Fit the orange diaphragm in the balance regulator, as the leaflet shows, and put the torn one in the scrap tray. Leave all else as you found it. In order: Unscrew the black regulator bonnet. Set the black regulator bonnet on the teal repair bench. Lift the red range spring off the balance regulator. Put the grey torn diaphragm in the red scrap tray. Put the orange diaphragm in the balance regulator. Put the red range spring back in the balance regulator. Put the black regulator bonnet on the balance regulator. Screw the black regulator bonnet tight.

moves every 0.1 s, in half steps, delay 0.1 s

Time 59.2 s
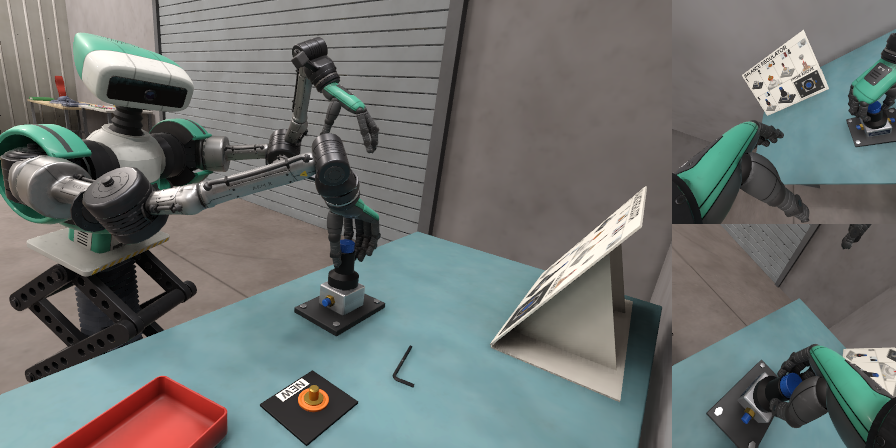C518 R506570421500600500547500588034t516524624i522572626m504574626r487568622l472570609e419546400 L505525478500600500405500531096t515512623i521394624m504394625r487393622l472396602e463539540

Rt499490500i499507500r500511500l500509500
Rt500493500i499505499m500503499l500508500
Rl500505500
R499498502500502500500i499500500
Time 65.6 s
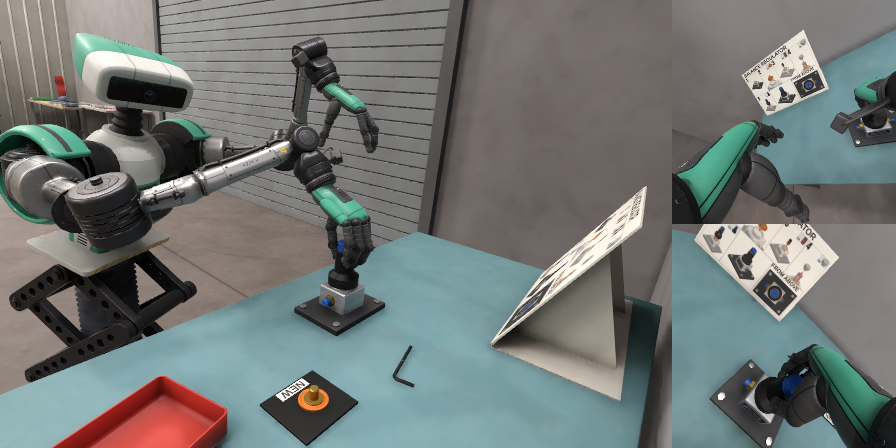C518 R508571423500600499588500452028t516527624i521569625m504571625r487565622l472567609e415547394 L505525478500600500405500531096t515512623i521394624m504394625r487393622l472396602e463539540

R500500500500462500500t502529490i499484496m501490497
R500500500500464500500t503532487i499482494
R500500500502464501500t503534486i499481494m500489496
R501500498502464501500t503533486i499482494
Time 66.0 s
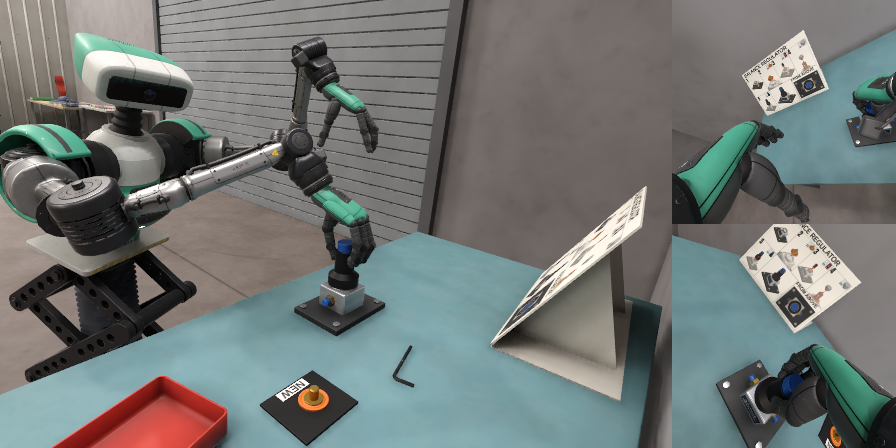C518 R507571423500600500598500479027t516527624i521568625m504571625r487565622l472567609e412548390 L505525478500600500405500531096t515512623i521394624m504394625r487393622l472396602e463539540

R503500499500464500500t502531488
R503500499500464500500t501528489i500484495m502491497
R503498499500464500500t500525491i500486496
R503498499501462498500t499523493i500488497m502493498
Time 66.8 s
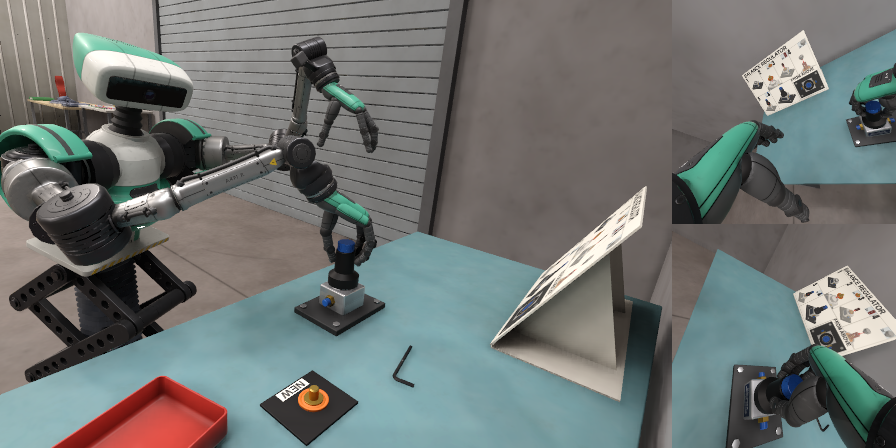C518 R507571422500600499594500533028t517526624i522568625m504570625r487565622l472567609e410551388 L505525478500600500405500531096t515512623i521394624m504394625r487393622l472396602e463539540

R503498499502464501500t499527491i499488497m500493498
R502498501500462500500
R504498502500462500500t499528490i499487496e513490516
R504496500500464500500
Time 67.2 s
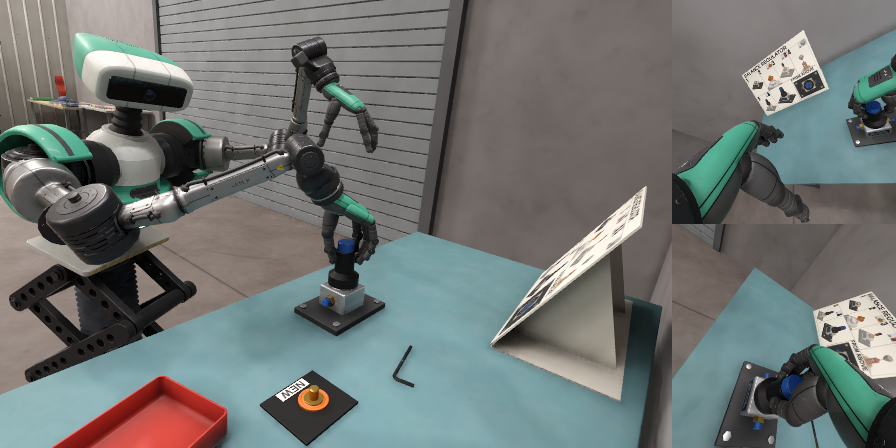C518 R506571422500600500582500558027t517526624i521567625m504570625r487565622l472567609e411551390 L505525478500600500405500531096t515512623i521394624m504394625r487393622l472396602e463539540

R504496500500464500500t499527491
R504496500501462498500
R504496500501462498500t498525492i499488497m501494498
R504496500500466500500
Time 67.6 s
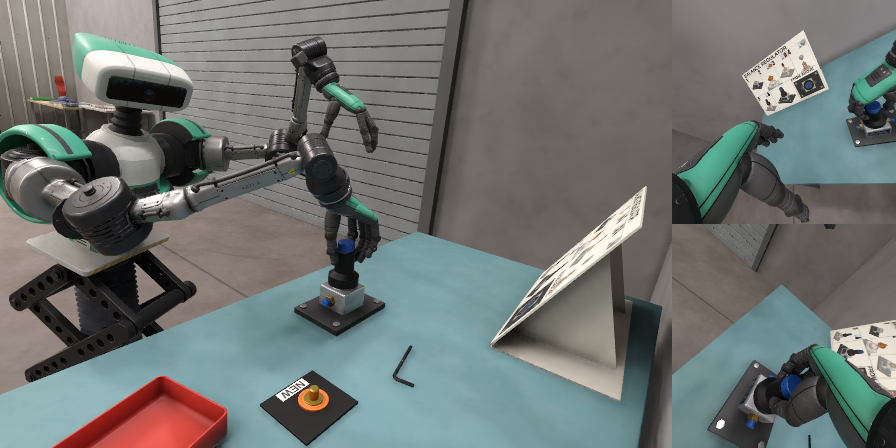C518 R506570422500600500563500578027t518526624i521568625m504569625r487565622l472567609e415549394 L505525478500600500405500531096t515512623i521394624m504394625r487393622l472396602e463539540

R506494500500472500500t496523492i499489497m501495498
R506494502500480500500t496521493i499489497
R506494502500490500500i499490497
R506496502500496500500t495520494m500495498
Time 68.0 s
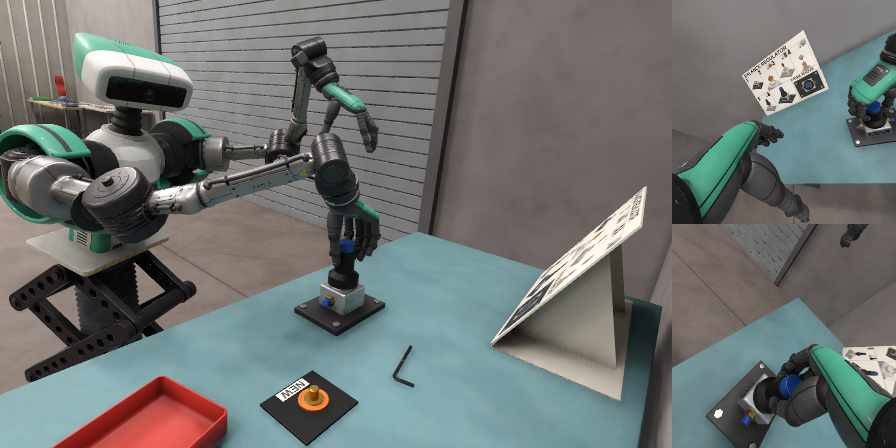C518 R506570421500600500548500588028t518526624i521568625m504570625r487565622l472567609e419546400 L505525478500600500405500531096t515512623i521394624m504394625r487393622l472396602e463539540

hold
Rt495522493
R502500501t495523492
hold
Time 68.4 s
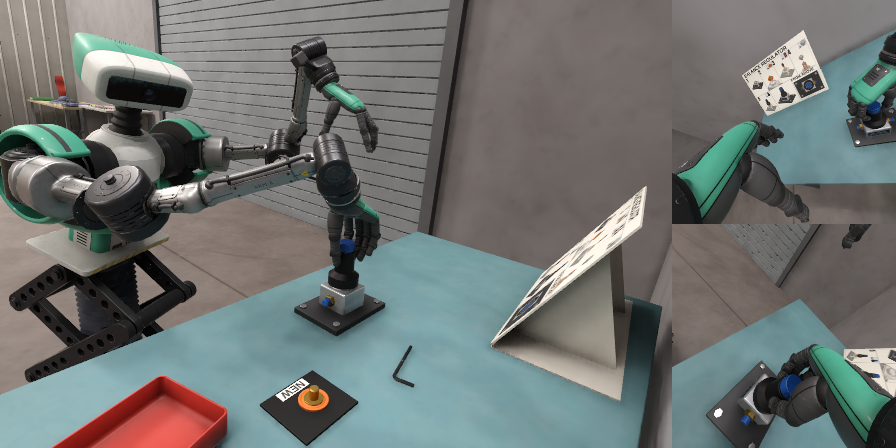C518 R506570422500600500546500589028t518526624i521568625m504569625r487565622l472567609e419546401 L505525478500600500405500531096t515512623i521394624m504394625r487393622l472396602e463539540

hold
hold
Rt496517495i500491498m501495499
Rt498507498i500496499m500498499
Rt500499500i500501500m500501500
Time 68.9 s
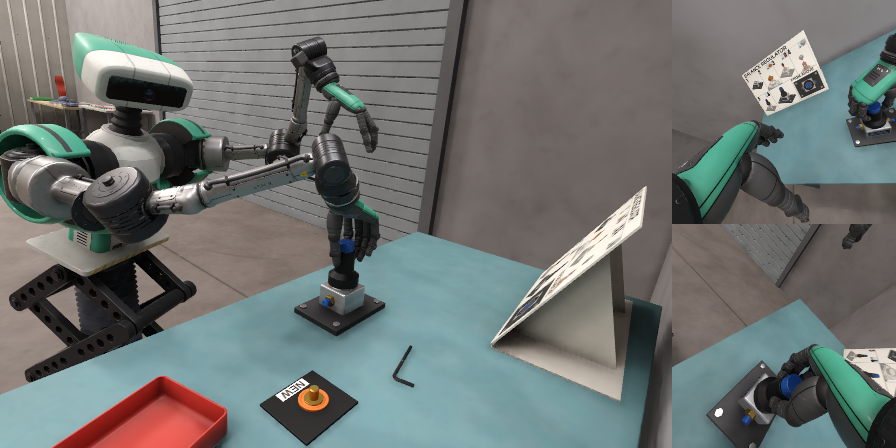C518 R506570421500600500547500589028t517526624i522568625m504570625r487565622l472567609e419546400 L505525478500600500405500531096t515512623i521394624m504394625r487393622l472396602e463539540

Rt500499500r500502500l500502500
Rt499499500i499502500m500502500r500503500l500503500
Rt499499500i500503500m500503500r500503500l500504500
Rt498496500i500505500m500506500r500506500l500506500
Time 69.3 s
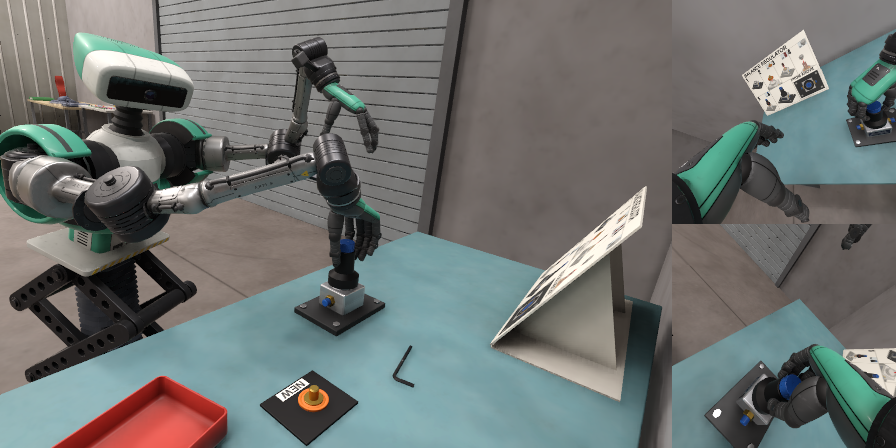C518 R507570422500600500547500589033t519523624i521570625m504572625r487567622l472569609e419546400 L505525478500600500405500531096t515512623i521394624m504394625r487393622l472396602e463539540

Rt497492500i500507500m500507500r500511500l500511500
Rt496491500i500506500m500504500
Rt498495500
Rt499499500l501502500
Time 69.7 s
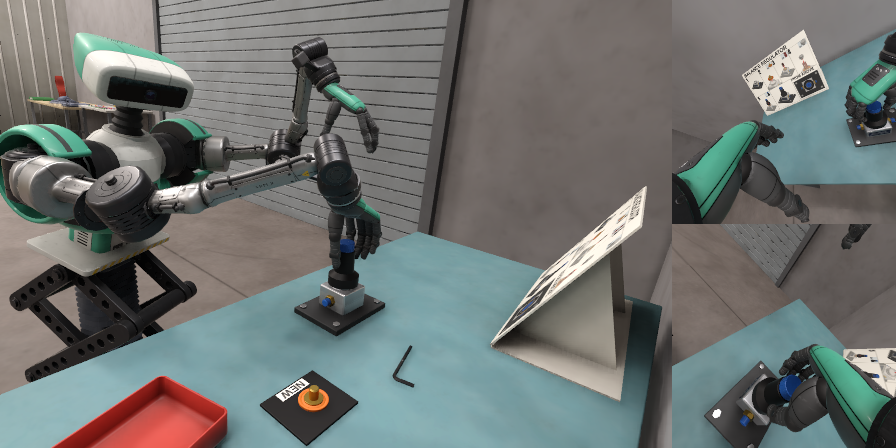C518 R507570422500600500547500588048t515515624i521577625m504578625r487578622l472580609e419546400 L505525478500600500405500531096t515512623i521394624m504394625r487393622l472396602e463539540

Rt500501500
hold
R501498503500506500500
R501496503500516500500
R501496503500526500500
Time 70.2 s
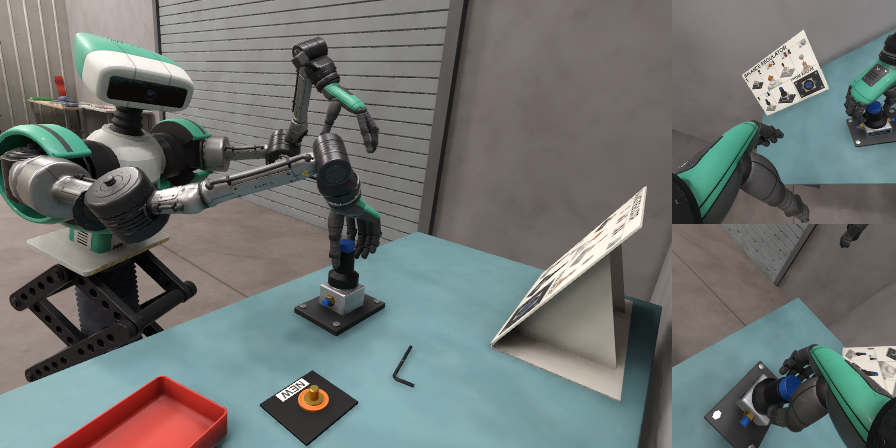C518 R507570422500600500548500588048t515515624i521578625m504578625r487579622l473581609e419546400 L505525478500600500405500531096t515512623i521394624m504394625r487393622l472396602e463539540

R499496502500532500500
R499498502500536500500
R499500502501536498500
R499500502501536498500
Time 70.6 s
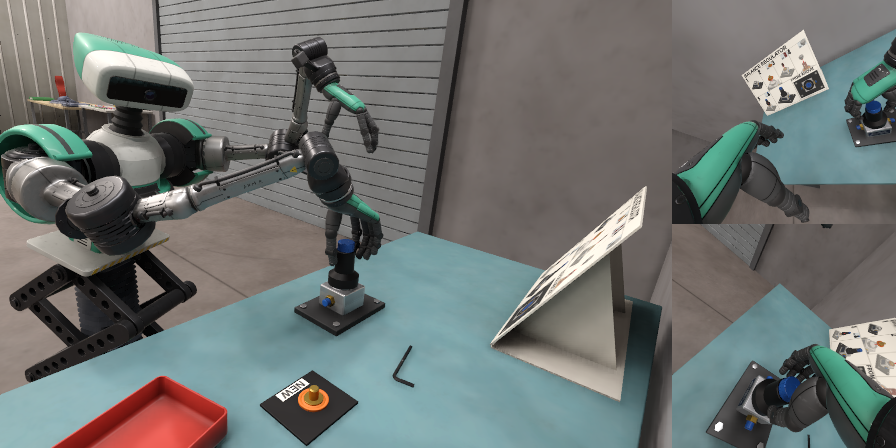C518 R507570422500600500569500572048t515515624i521578625m504578625r487579622l473581609e415549395 L505525478500600500405500531096t515512623i521394624m504394625r487393622l472396602e463539540

R499498502500536500500
R499500502500536500500
R500500500500536500500
R500500500500536500500e488494487
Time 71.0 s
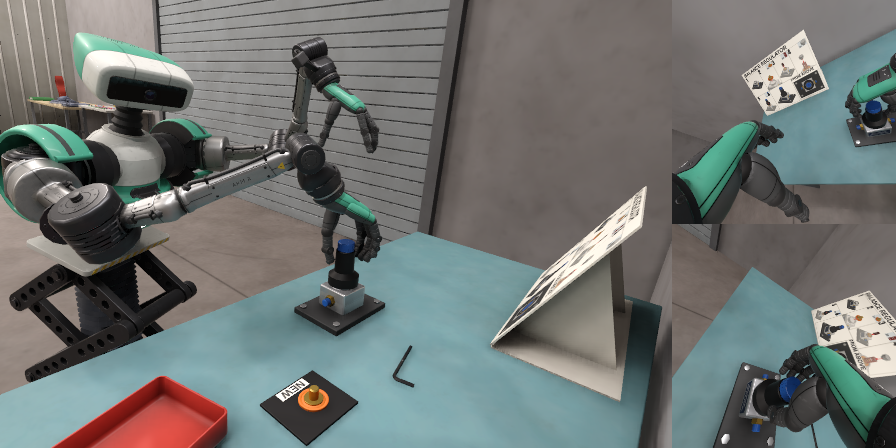C518 R507570422500600500586500550048t515515624i521578625m504578625r487579622l473581609e412551390 L505525478500600500405500531096t515512623i521394624m504394625r487393622l472396602e463539540

R500498500500536500500
R499498502500536500500
R499500502500538500500
R502500501500538500500
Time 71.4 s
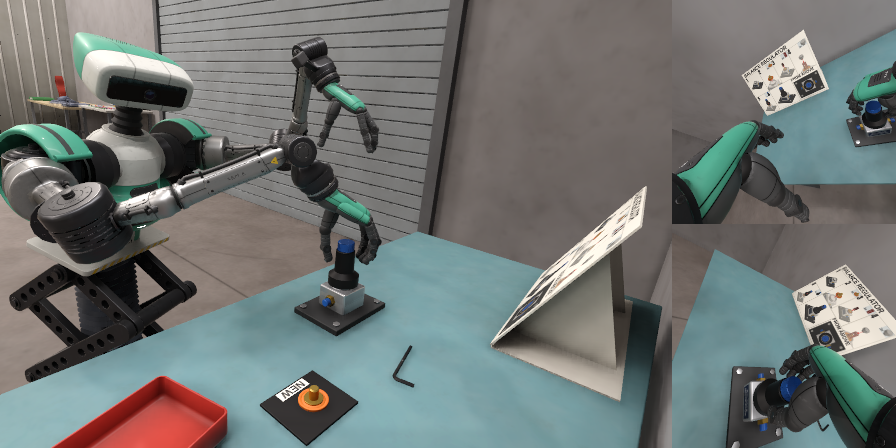C518 R507570423500600500597500525048t515515624i521578625m504578625r487579622l473581609e410550388 L505525478500600500405500531096t515512623i521394624m504394625r487393622l472396602e463539540

R502500501500536500500
R499498502500536500500
R499498502500536500500
R501500503500536500500
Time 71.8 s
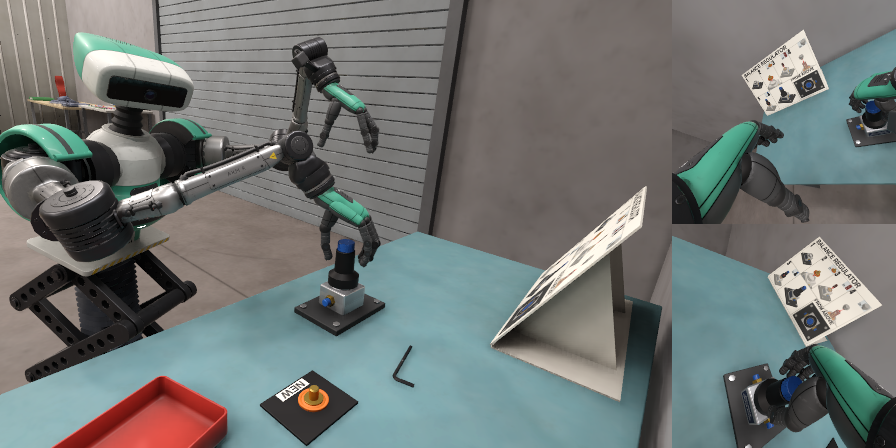C518 R508570423500600500600500501048t515515624i521578625m504578625r487579622l473581609e410549388 L505525478500600500405500531096t515512623i521394624m504394625r487393622l472396602e463539540

R501500503500536500500
R500500500498536499500e511486511
R500500500497536501500
R500498500500536500500
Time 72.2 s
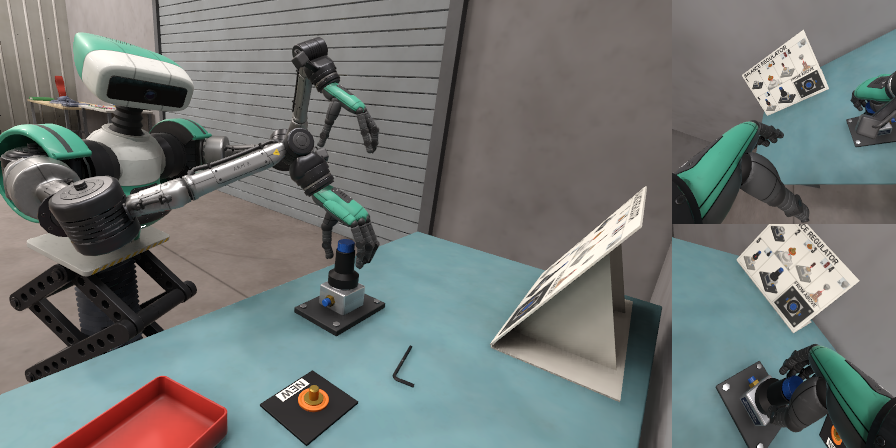C518 R508570423500600500595500470048t515515624i521578625m504578625r487579622l473581609e412548390 L505525478500600500405500531096t515512623i521394624m504394625r487393622l472396602e463539540

R499500502500536500500
R500500500500536500500
R502498501499536502500
R502498501499536502500
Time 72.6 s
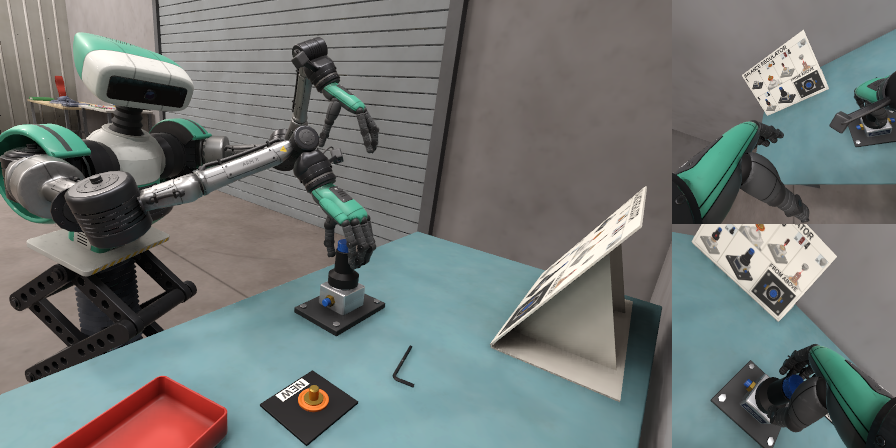C518 R508570423500600500583500445048t515515624i521578625m504578625r487579622l473581609e415546394 L505525478500600500405500531096t515512623i521394624m504394625r487393622l472396602e463539540

R501500503500536500500
R500500500500536500500
R500500500498536499500
R500500500498536499500
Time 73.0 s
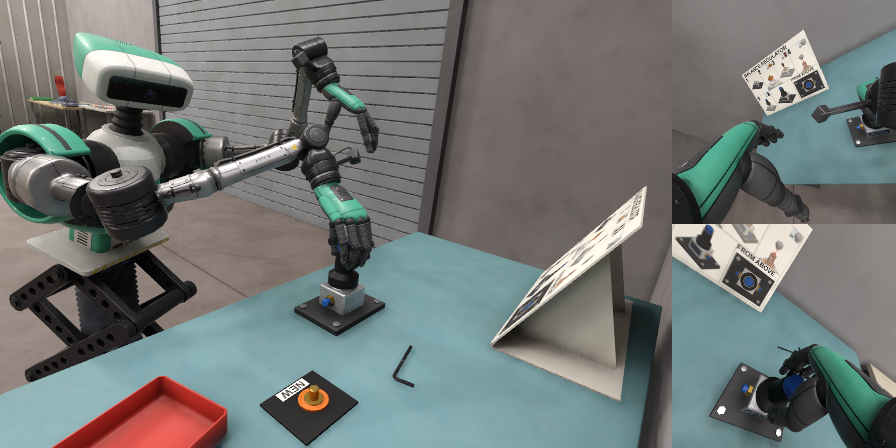C518 R508570423500600500565500424048t515515624i521578625m504578625r487579622l473581609e419545400 L505525478500600500405500531096t515512623i521394624m504394625r487393622l472396602e463539540

R500500500500536500500e516486530
R500498500499536502500
R500498500499536502500
R500500500500530500500
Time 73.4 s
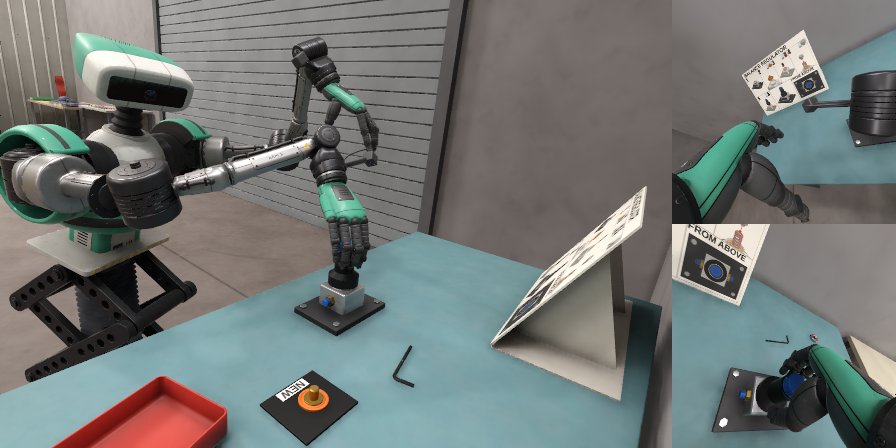C518 R508571423500600500545500411048t515515624i521578625m504578625r487579622l473581609e423543407 L505525478500600500405500531096t515512623i521394624m504394625r487393622l472396602e463539540

R500500500500522500500
hold
hold
hold
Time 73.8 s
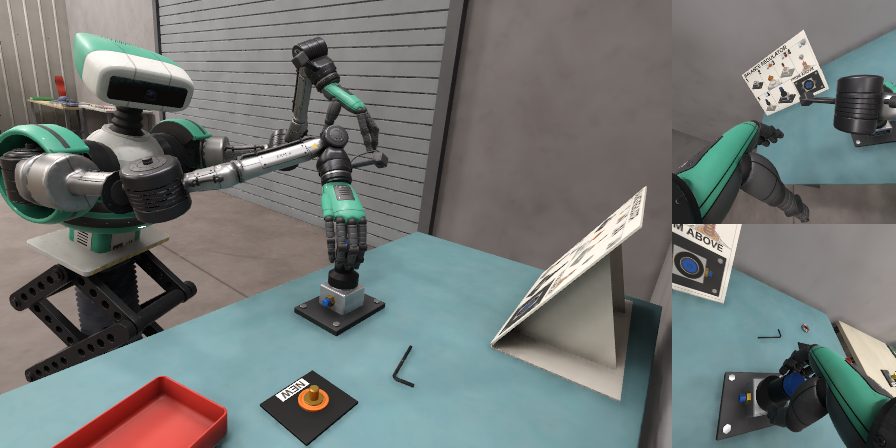C518 R508571423500600500530500405048t515515624i521578625m504578625r487579622l473581609e425542413 L505525478500600500405500531096t515512623i521394624m504394625r487393622l472396602e463539540

Rt500505500i500495500m500495500r500494499l500495500
Rt500511500i500489500m500490500r500489500l500490500
Rt500504500i500498500m500499500r500495500l500494500
Rt501513498i500496499m500498499r500498500
Rt502524493i499490497m500495498
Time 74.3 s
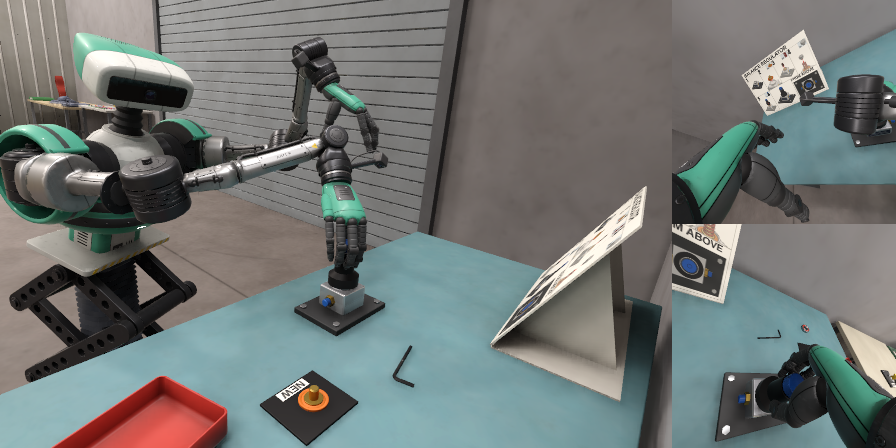C518 R509571422500600500530500405037t515522624i521572625m504575626r487571622l473573609e425542412 L505525478500600500405500531096t515512623i521394624m504394625r487393622l472396602e463539540

Rt503533487i499483495m500491497
Rt503527489m500490497
Rt503529488i499480494m500485496r500497500l500496500
R498498499500498500500i499479494m501484496r500495500l500494500
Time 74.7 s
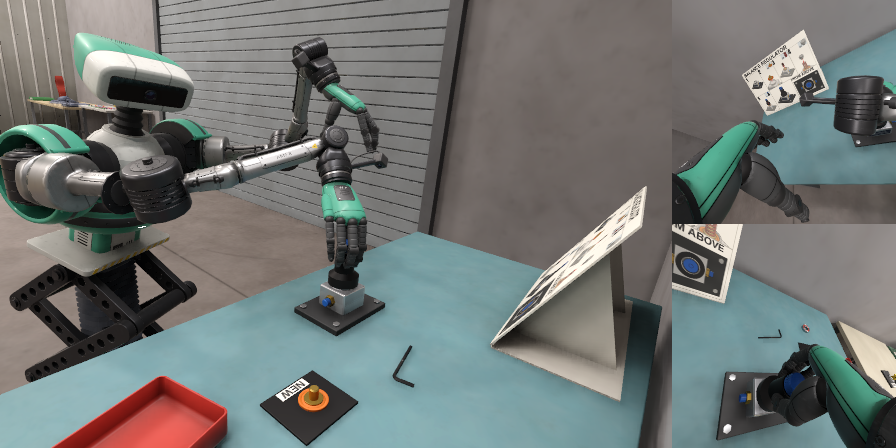C518 R509571423500600500530500405027t516531622i521570624m504575625r487571622l473574609e425542413 L505525478500600500405500531096t515512623i521394624m504394625r487393622l472396602e463539540

R498498499500490500500t502529487r500495500
R497498501500480500500t502530487m501484496r500496500l500497500
R497498501500472500500
R497498501500466500500
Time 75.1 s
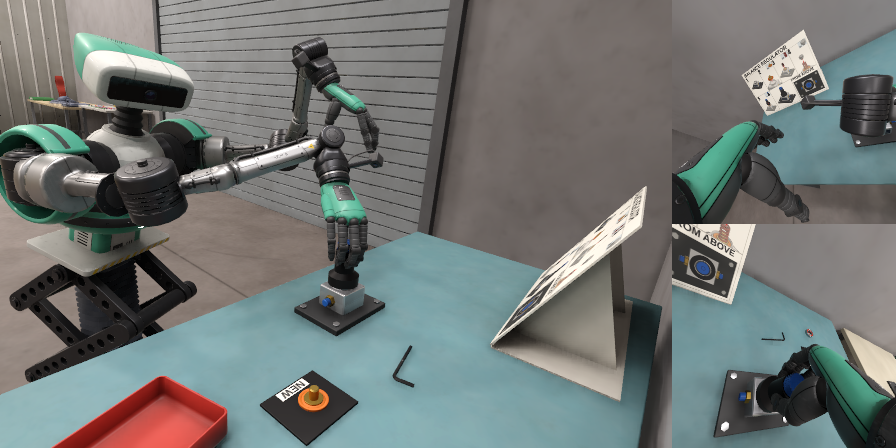C518 R509571423500600500540500408026t517530623i521569625m504573625r487565622l472568609e424542410 L505525478500600500405500531096t515512623i521394624m504394625r487393622l472396602e463539540

R497498501500464500500
R497498501503464499500t500529488i500482495m501486496
R498498499503462499500t500527489i500483495m501487496
R498500499500462500500t500525490i500485496m501488496e481502466
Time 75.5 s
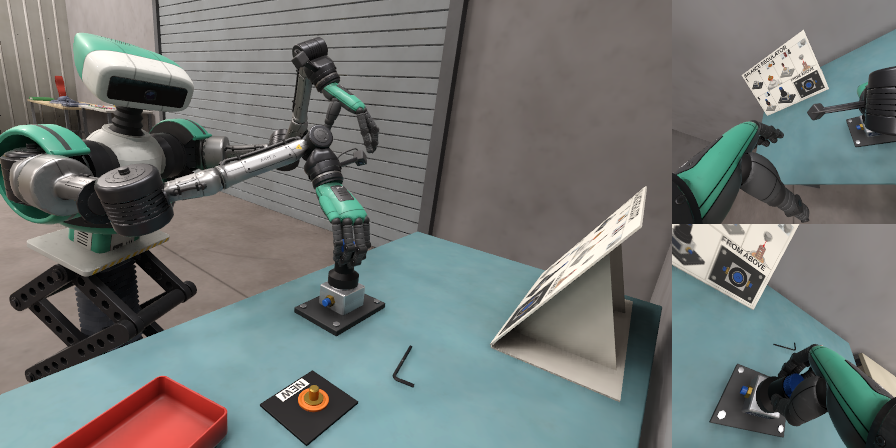C518 R508571423500600500560500420026t517530623i521569625m504573626r487565622l472567609e421544403 L505525478500600500405500531096t515512623i521394624m504394625r487393622l472396602e463539540

R498500499500464500500t500523491i499486496
R500500500500464500500t499522493i499487497m500489497
R501500498500464500500t499521493i499488497
R501500498500464500500
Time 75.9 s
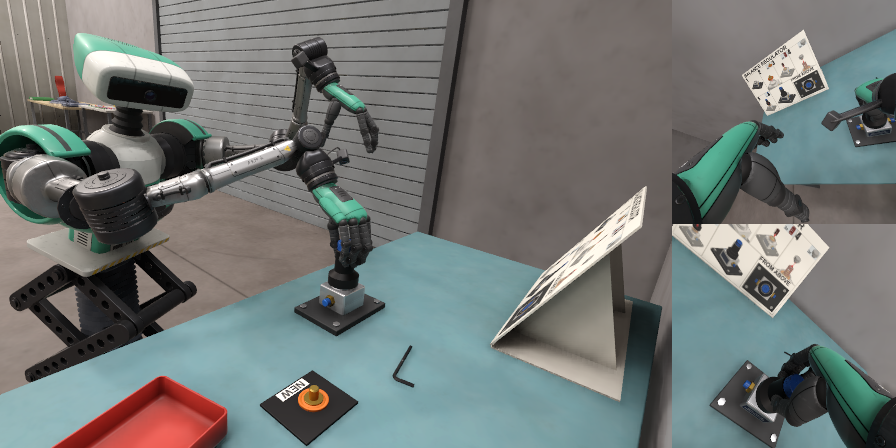C518 R508571423500600499582500443027t516529624i521568625m504572626r487565622l472567609e417545396 L505525478500600500405500531096t515512623i521394624m504394625r487393622l472396602e463539540

R501500498502464501500t500520493i500490497m501491497
R501500498503462499500i500491497
R501500498501462498500t500521493
R501500498500464500500t500526491i499489497m501490497
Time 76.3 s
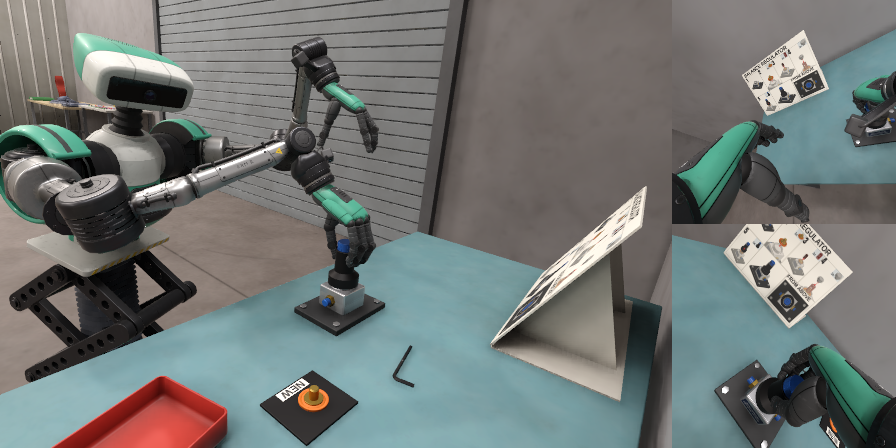C518 R508571423500600500595500468027t516527624i521567625m504572625r487565622l472567609e413547392 L505525478500600500405500531096t515512623i521394624m504394625r487393622l472396602e463539540

R503500499500464500500t501530489i499487497
R503500497501464498500t501530488i499487496m501489497e488500487
R503500497501464498500
R503500497500464500500t500528490i500489497m500490497
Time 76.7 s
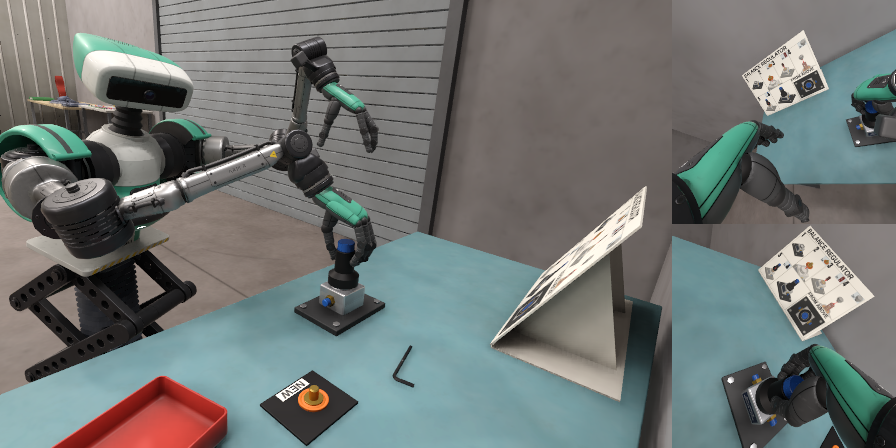C518 R507571423500600500600500494026t516527624i521566625m504571625r487565622l472567609e411549388 L505525478500600500405500531096t515512623i521394624m504394625r487393622l472396602e463539540

R503500497500462500500t500526491i500490497m500491497
R503500497500462500500t499524491i500491497m500492497
R505500498501464498500t499521493i499493498m501493498
R505500498503464499500t498519494i499494498
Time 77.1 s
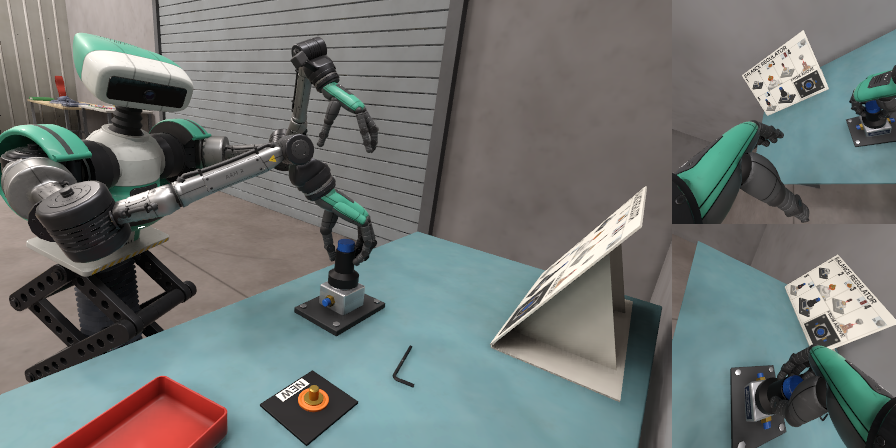C518 R507570423500600499598500522027t516527624i521566625m504571625r487565622l472567609e410550387 L505525478500600500405500531096t515512623i521394624m504394625r487393622l472396602e463539540

R505500498502464501500t498521494m501494498
R505500498500462500500t498523492i500493498
R505500498500462500500t498525492i500492498
R507500499501464498500t497527491i500491498m500493498
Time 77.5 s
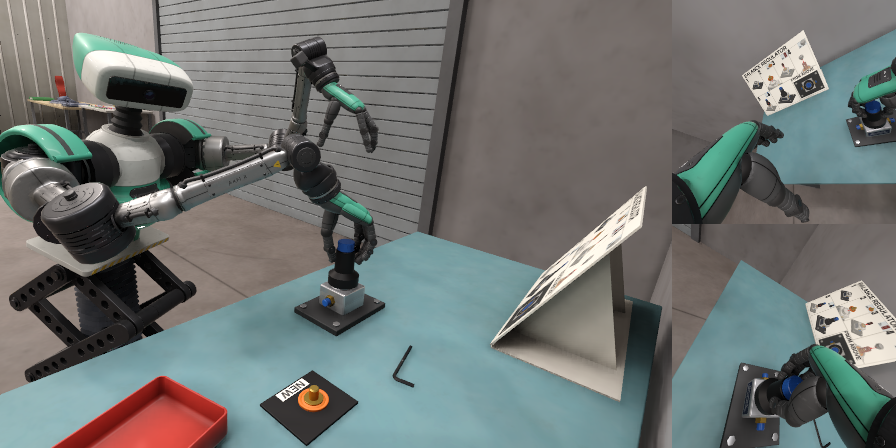C518 R507570423500600500588501548027t517526624i521566625m504570625r487565622l472567609e411551389 L505525478500600500405500531096t515512623i521394624m504394625r487393622l472396602e463539540

R507498499501464498500t498530488i499489497m500492497
R507498499500462500500i499490497
R507498499500462500500t496528490
R508498501501464498500t495526491i499490497
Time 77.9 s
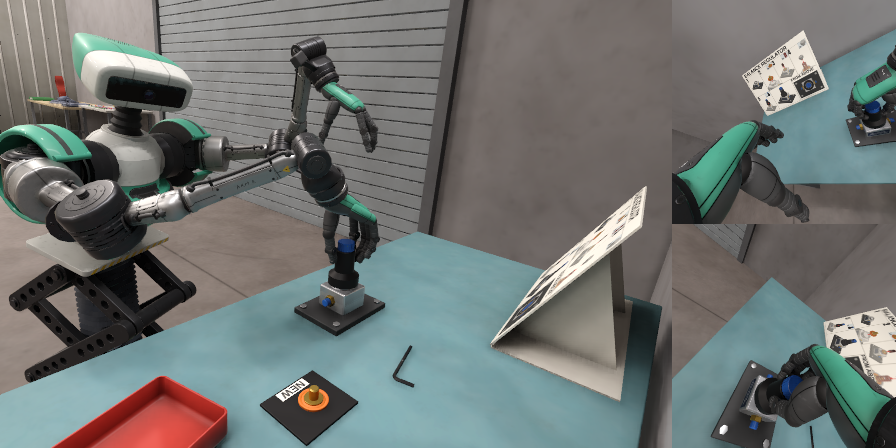C518 R506570422499600500571501570026t519527624i521566625m504570625r487565622l472567609e413550392 L505525478500600500405500531096t515512623i521394624m504394625r487393622l472396602e463539540

R508496501501464498500t495525491i499491497m501493498
R509496499500466500500t494523492i500492498m501494498
R508496501500474500500t493521493i500493498m501495498
R507496503500482500500t492520493i500493498
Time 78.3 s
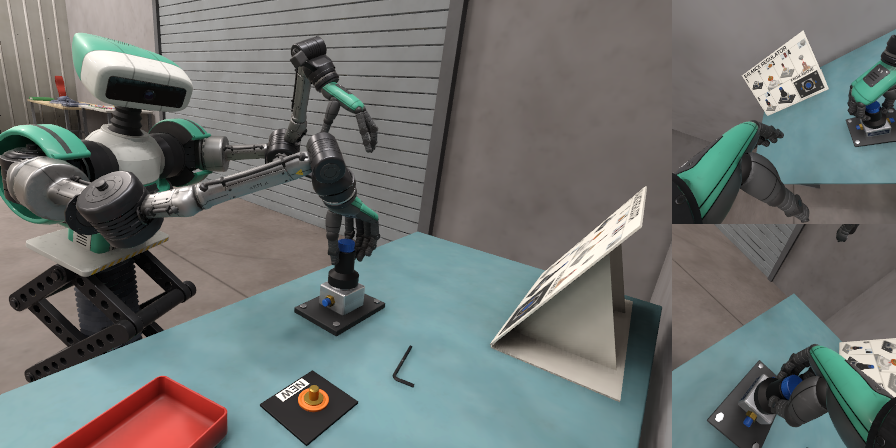C518 R506570422499600500552501586027t519526624i522566625m505570625r487565622l472567609e418548398 L505525478500600500405500531096t515512623i521394624m504394625r487393622l472396602e463539540

Ri499494498m500495498
Rt492521493i499493498m500494498
R509496504501500498500t494527491i499491498m500493498
Rt494530489i499490497m500492497
R506494500
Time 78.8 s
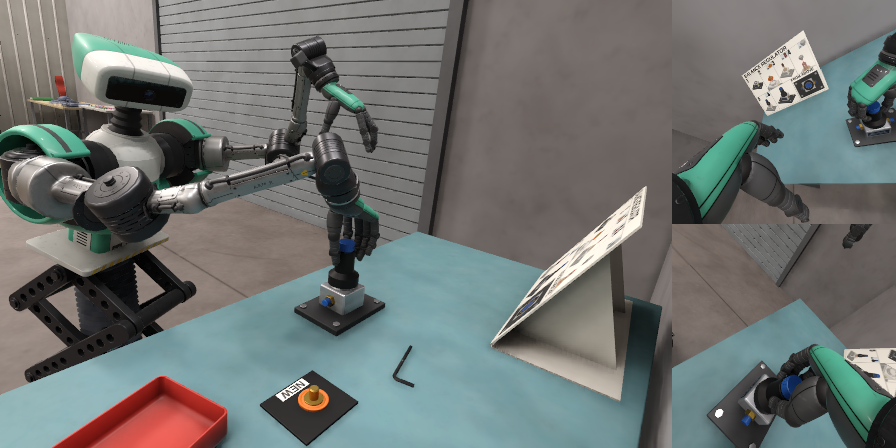C518 R506570422499600500547501588027t518526624i522566625m505570625r487565622l472567609e419546401 L505525478500600500405500531096t515512623i521394624m504394625r487393622l472396602e463539540

R503494499t500528490i498488496
R503492497t500526491
Rt500524492i499488496
Rt498522492
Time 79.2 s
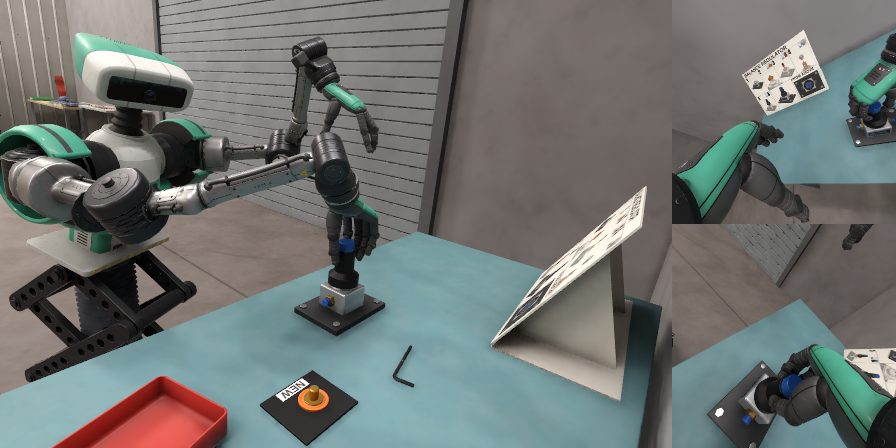C518 R506570421500600500546500589027t520528624i521567625m505571625r487565622l472567609e419546400 L505525478500600500405500531096t515512623i521394624m504394625r487393622l472396602e463539540

Rt497521493i499488497
Rt497520494i499489497m500492498
R500500500500500500500
hold
hold
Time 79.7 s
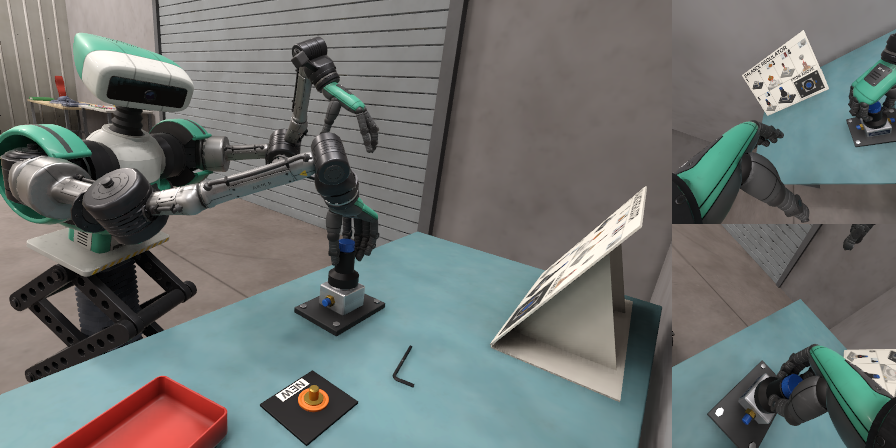C518 R506570421500600500546500589026t519528624i522568625m505571626r487565622l472567609e419547400 L505525478500600500405500531096t515512623i521394624m504394625r487393622l472396602e463539540

Rt497519494m500491497
R500500500500500500500
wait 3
Rt497514496i499492498m500493498
R503496499t499505499i500497499m500498499
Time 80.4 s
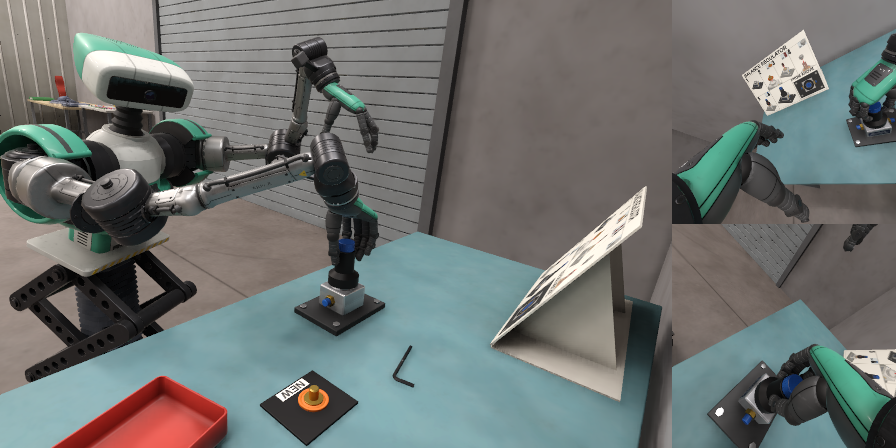C518 R506570421500600500546500589026t519528624i522568625m504571626r487565622l472567609e419547399 L505525478500600500405500531096t515512623i521394624m504394625r487393622l472396602e463539540

R504492500500502500500t500499500i500501500m500501500r500501500l500501500
R504492500t500499500i500501500m500501500r500502500l500502500
Rt499499500i500502500m500502500r500503500l500503500
Rt499499500i500502500m500503500r500503500l500503500
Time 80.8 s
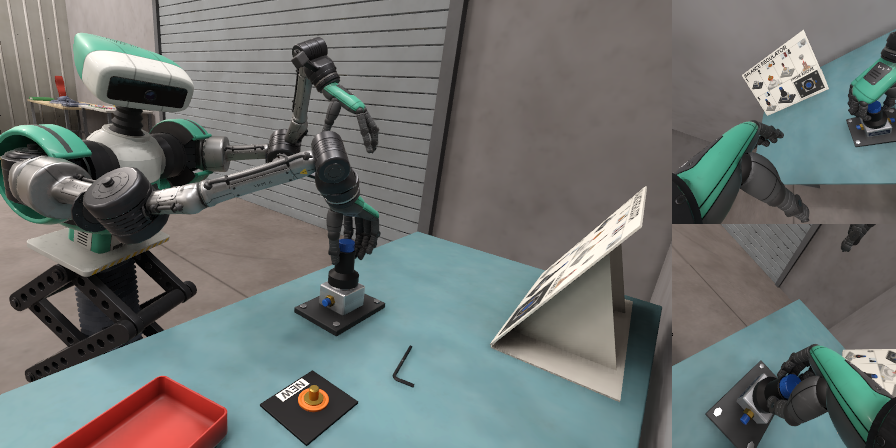C518 R506569421501600500546500589031t520525624i522570625m504573626r487566622l472569609e419546400 L505525478500600500405500531096t515512623i521394624m504394625r487393622l472396602e463539540

Rt498494500i500505500m500505500r500507500l500507500
Rt496490500i499508500m500506500r500511500l500511500
Rt495490500i499506500m500503500
Rt497495500
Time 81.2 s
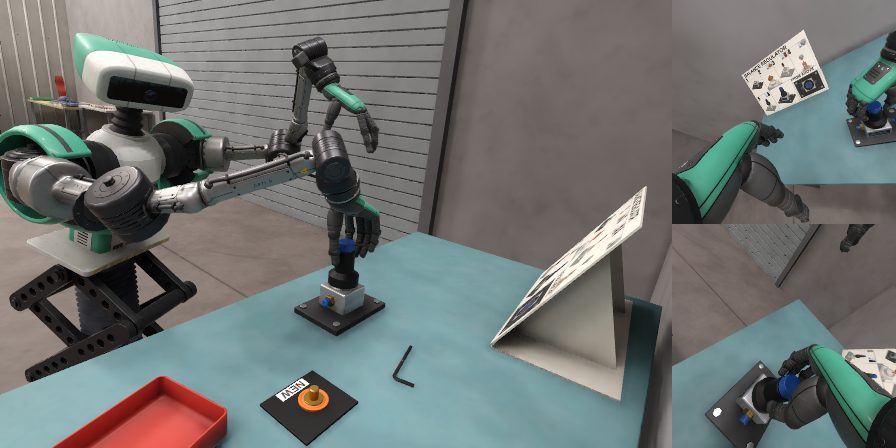C518 R507569421501600500547500588045t518518625i522577625m504579626r487575622l472578609e419546400 L505525478500600500405500531096t515512623i521394624m504394625r487393622l472396602e463539540

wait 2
R500500500500502500500
R500500500500508500500
R498500499500516500500
R498500499500526500500
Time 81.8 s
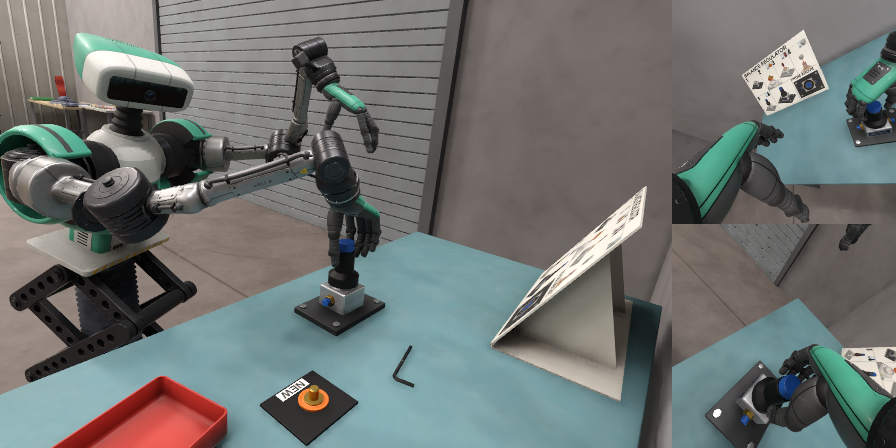C518 R507569421500600500549500587049t516515624i521578625m504579626r487578622l472581609e419546399 L505525478500600500405500531096t515512623i521394624m504394625r487393622l472396602e463539540

R500498500500532500500
R499498502502536501500
R499500502502536501500
R500500500500536500500
